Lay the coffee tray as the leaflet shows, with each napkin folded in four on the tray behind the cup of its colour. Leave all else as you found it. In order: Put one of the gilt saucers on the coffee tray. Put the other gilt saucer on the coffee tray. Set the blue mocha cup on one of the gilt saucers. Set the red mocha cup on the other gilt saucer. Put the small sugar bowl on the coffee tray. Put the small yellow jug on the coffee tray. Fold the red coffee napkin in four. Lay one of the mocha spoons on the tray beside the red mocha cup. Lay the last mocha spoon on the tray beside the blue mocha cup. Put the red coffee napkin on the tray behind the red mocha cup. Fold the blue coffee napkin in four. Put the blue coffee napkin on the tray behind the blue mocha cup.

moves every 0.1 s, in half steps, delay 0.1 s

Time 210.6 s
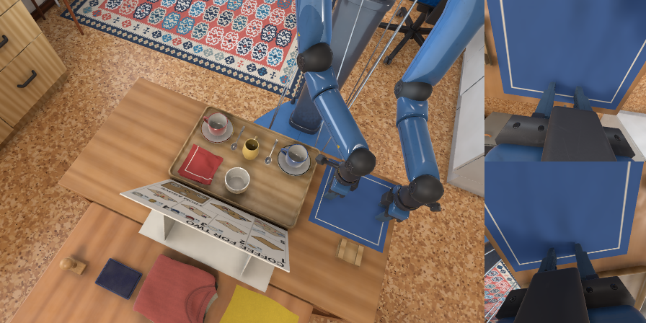C565 R590730331500600500459500409038e563655405 L631729313500600500541500591038e642669392

L500502500
R500502500 L500502500
hold
hold
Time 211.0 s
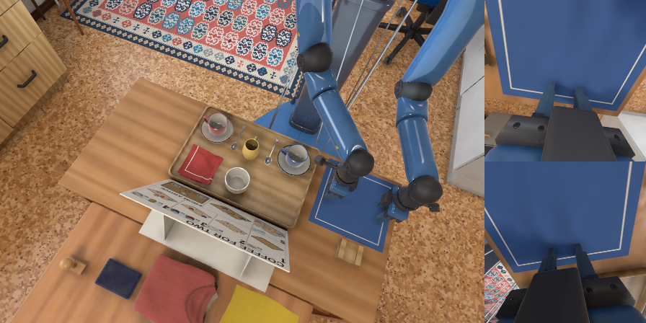C565 R590730331500600500459500409038e563654404 L631730313500600500541500591038e642669392

hold
L500502500
R500504500 L500504500
R500506500 L500504500
R499506502 L500506500
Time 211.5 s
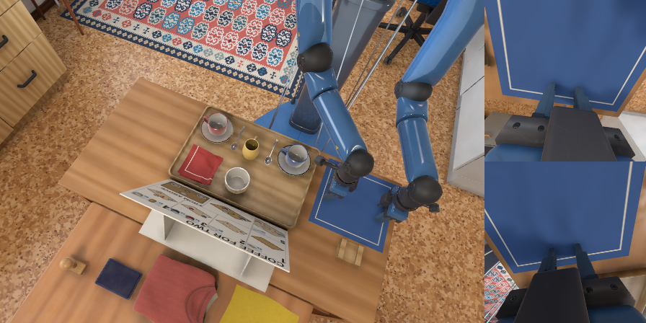C565 R590731331500600500459500409038e563654404 L631730313500600500541500591038e642668392

R499508502 L500506500
hold
hold
R499506502
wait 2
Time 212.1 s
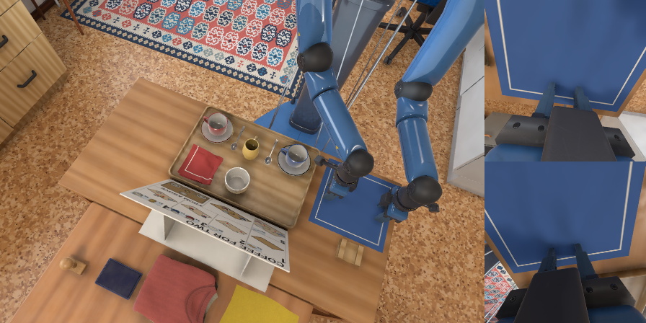C565 R590731331500600499459500409038e563654404 L631730313500600500541500591038e642668392

R499508502500500500494 L502506501500500500494
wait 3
R499506502
hold
R500508500
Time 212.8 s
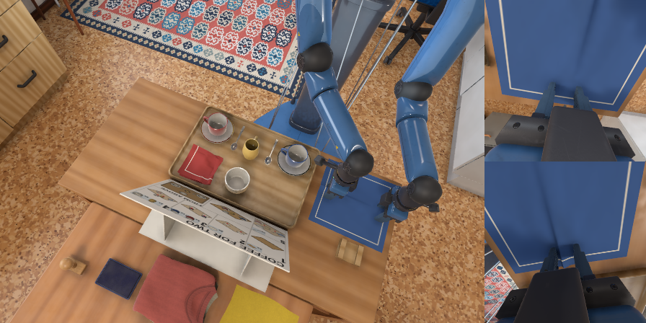C565 R590731331500600500459500409032e563654404 L631730313500600500541500591032e642668392

hold
R500506500500500500495 L500506500500500500496
hold
hold
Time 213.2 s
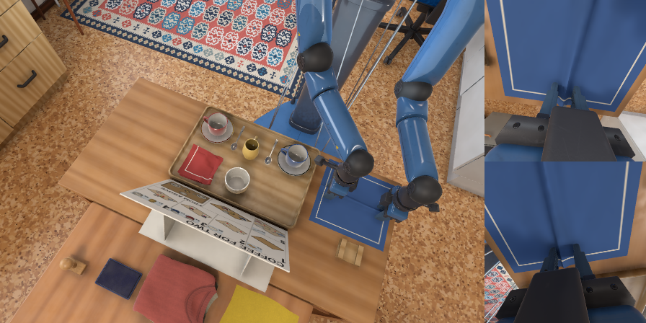C565 R590731331500600500459500409032e563654404 L631730313500600500541500591029e642668392

R499508502
hold
L500508500
R499506502502500501496 L500506500500500500494
hold
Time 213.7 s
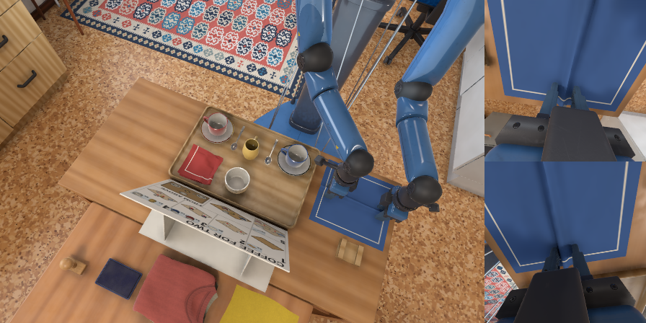C565 R590731331500600500459500409024e563654404 L631730313500600500541500591029e642668392

R500508500
hold
hold
L500508500
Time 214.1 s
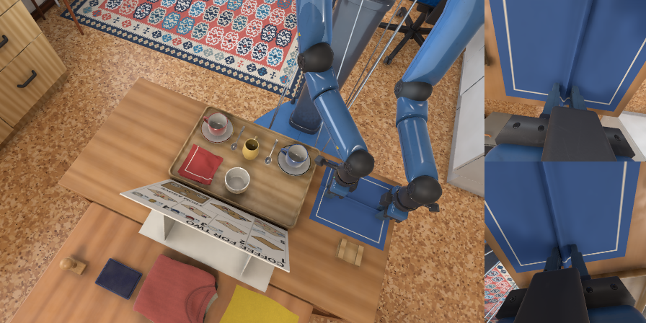C565 R590731331500600500459500409023e563654404 L631730313501600500541500591023e642668392

R499506502500500500495 L500508500500500500496
L500506500
hold
R500508500
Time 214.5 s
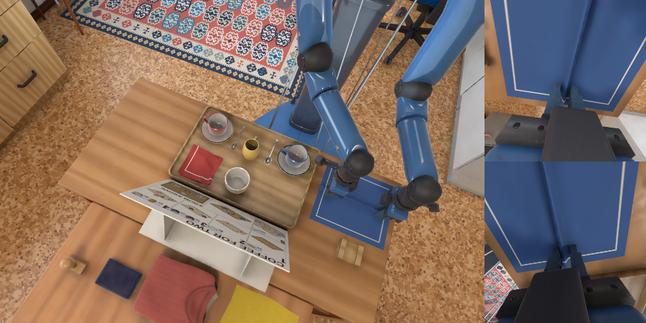C565 R590731331500600500459500409019e563654404 L631730313501600500541500591019e642668392

hold
hold
R497506501500500500495 L500506500500500500495
L500508500
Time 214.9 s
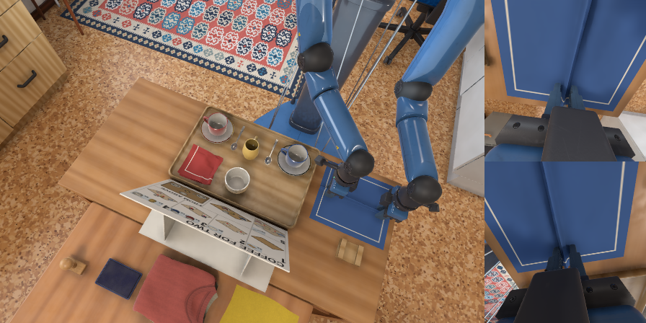C565 R590731331500600500459500409014e563654404 L631730313501600500541500591019e642669392

hold
R500508500 L500506500
R500508500502500501496 L500506500500500500495
hold
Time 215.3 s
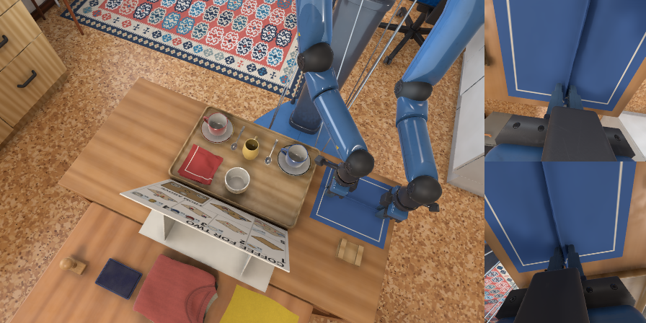C565 R590731331500600500459500409010e563654404 L631730313501600500541500591009e642668392

R499508502500500500497
hold
R499506502 L500506500500500500497
hold
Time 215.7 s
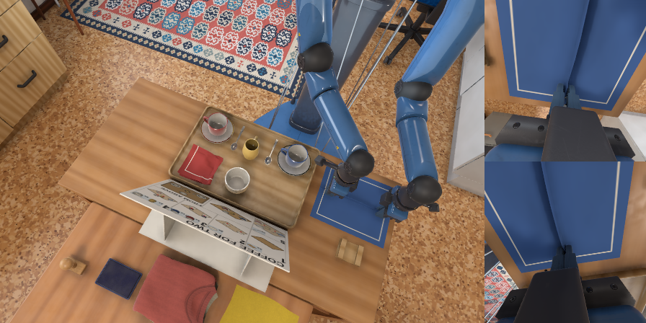C565 R590731331500600500459500409005e563654404 L631730313501600500541500591003e642669392

R497508501 L500508500500500500504
hold
R499508502500500500495 L500506500500500500495
hold
hold
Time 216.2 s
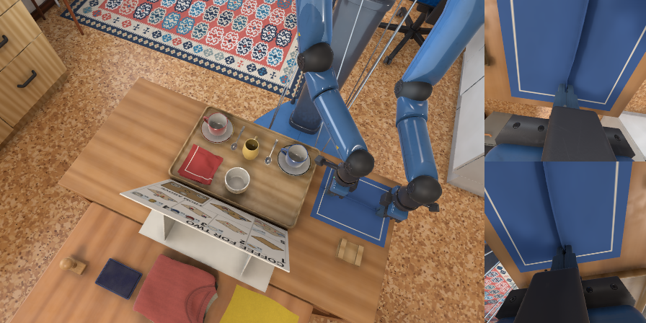C565 R590731331500600499459499409005e563654404 L631730313500600500541500591004e642669392

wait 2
R497506501
L500508500
R499508502
L500506500
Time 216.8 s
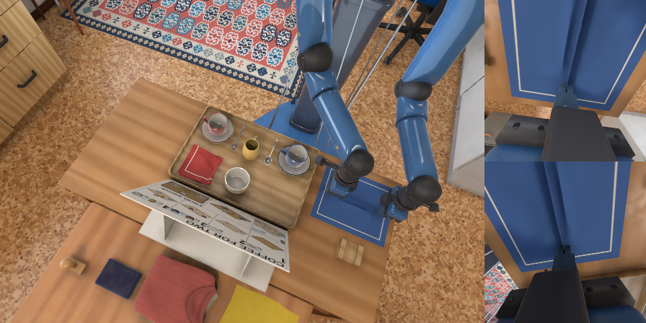C565 R590731331500600499459499409002e563654404 L631730313501600500541500591002e642669392

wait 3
R499502502 L500500500
R499494502 L499492502
R497484501 L500482500
R498474499499500502500 L500476500
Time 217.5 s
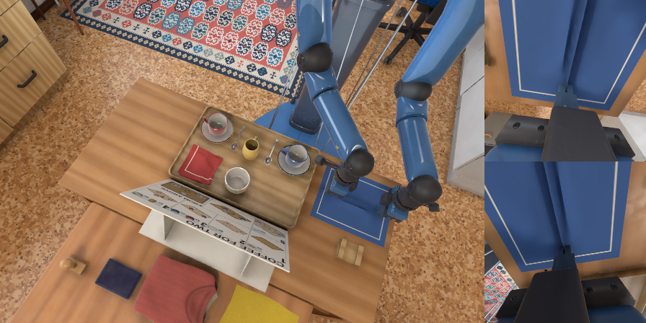C565 R590730331500600500459500409002e563655405 L631729313501600500541500591002e642669392

R500468500 L500468500499500502500
R501464503 L500462500497500501500
R499462502497500501500 L500462500
R500462500 L500462500499500502500
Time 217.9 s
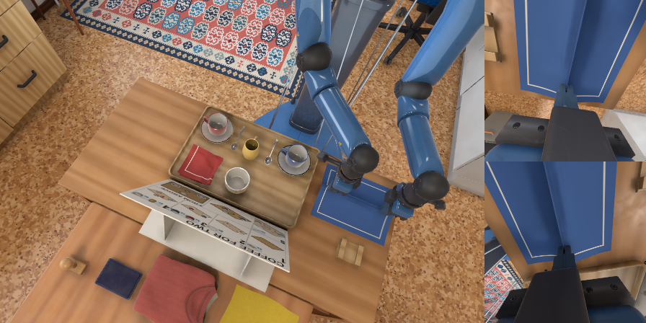C565 R590722331499600499459499409002e562656407 L631722313500600498541501591002e642669393

R498462499497500501500 L498462499497500501500
R499462497495500502500 L497462497495500502500
R499464496494500504500 L498462495494500504500
R498462493492500504500 L498462495492500504500
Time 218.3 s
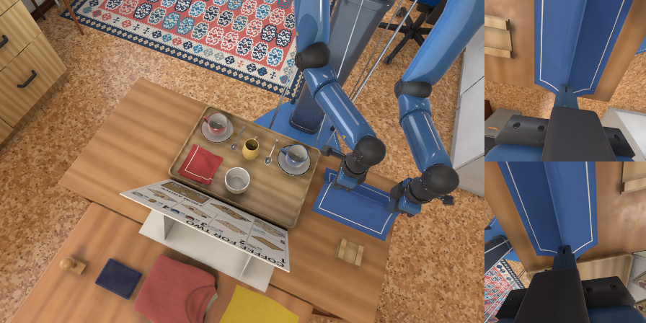C565 R590714331498600495459495409002e562657408 L630713312498600496541505591002e642669393

R497462490490500505500 L496462492490500503500
R494466487490500505500 L496464488490500505500
R492470482490500505500 L493466483490500505500
R488474474490500505500 L489472477490500505500
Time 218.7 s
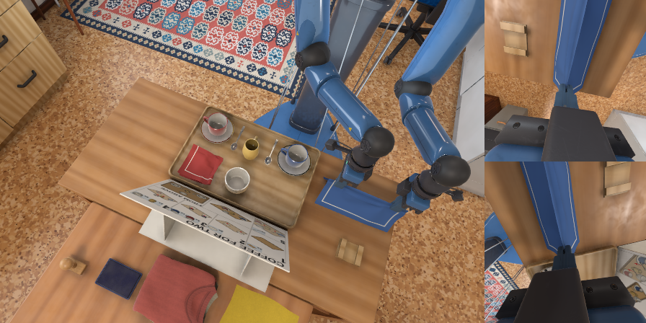C565 R589706328494599488459487410002e563657409 L630705310495599488541513591002e642669393

R486482467490500505500 L486482469490500505500
R485488465492500504500 L485490465492500504500
R485492465495500502500 L484494462493500502500
R483496464495500502500 L484496462493500502500
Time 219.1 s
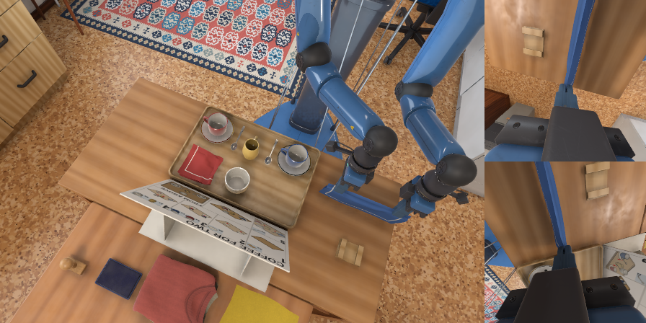C565 R586702321491598482459480411002e563655405 L626701303492598482540520590002e641668389

R484496462493500502500 L483496464495500502500
R485496465493500502500 L484496467495500502500
R487496470495500502500 L486496467495500502500
R489496473497500503500 L489496473495500502500
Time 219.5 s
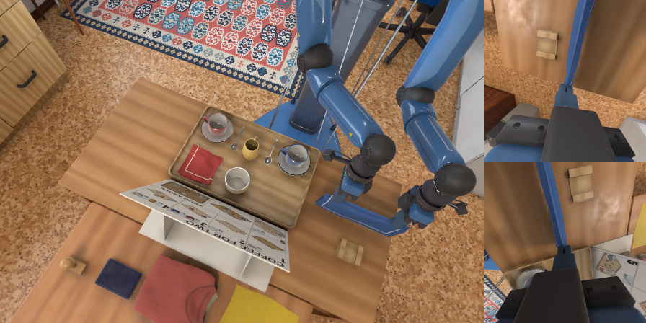C565 R582702313490597478460476412002e563652401 L623701295491597478540524589002e640666383

R489496477497500503500 L491496478
R492496482496500501500 L492498482497500501500
R493498489 L494498487
R496500492 L496498492497500501500
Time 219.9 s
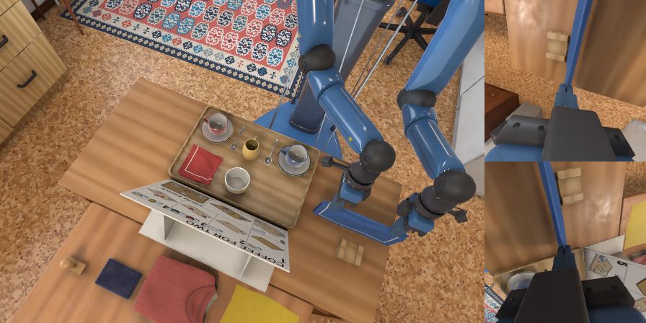C565 R580701308489596476460473412002e562650399 L621700290489597476539526588002e639665380

hold
R500498500
hold
hold
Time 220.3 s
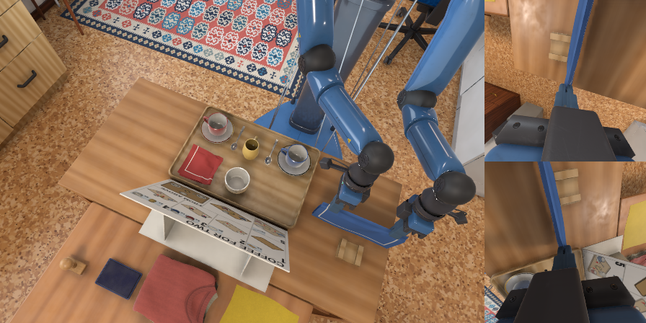C565 R579701308489596475460473412002e562650398 L620700290489596475539527588002e639665380

hold
hold
hold
hold
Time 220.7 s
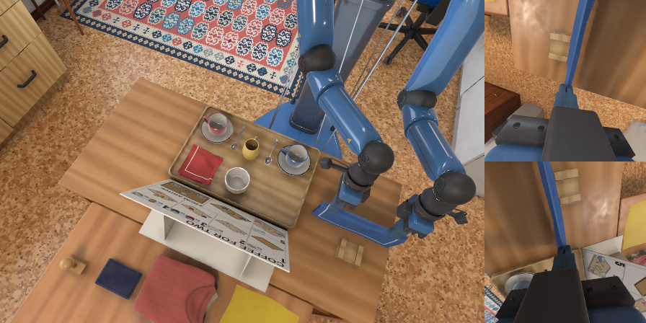C565 R579701308489596476460473412002e562650398 L620700290489596475539527588002e639665380

hold
hold
R500506500 L500506500
R500514500 L500512500
R499518502 L499516502
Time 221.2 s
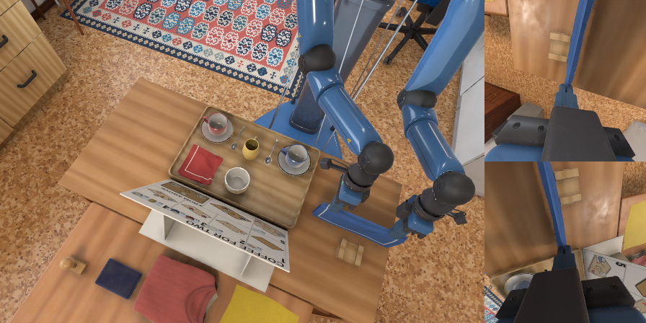C565 R579702308489596476460473412002e562650398 L620702290489596475539527588002e639666381

R502520505497498501500 L501518504
R505520510 L504520508497500501500
R507520515497500503500 L506520513
R507518517495500502500 L507520517496500501500
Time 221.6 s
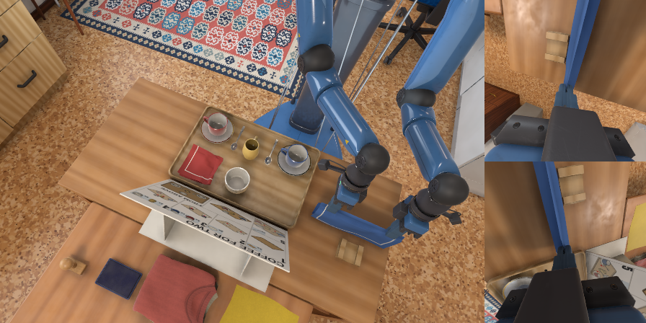C565 R580707310488596474461471413002e562652401 L621706291488596474539528588002e640667384

R508518520495500502500 L508518520495500502500
R508518520496500501500 L508518520495500502500
R508518518496500501500 L508518518495500502500
R508518518495500502500 L510518519496500501500
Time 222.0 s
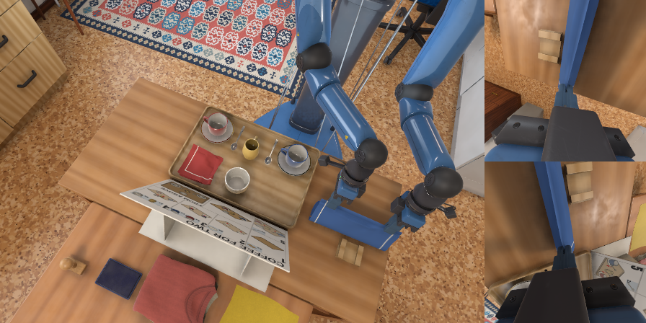C565 R582711314487595471461468414002e562656406 L623710296487595471539532586002e641668391

R508518520 L510518519496500501500
R508518520497500501500 L508518520495500502500
R508518520495500502500 L507518522
R510518520 L508518520497500501500
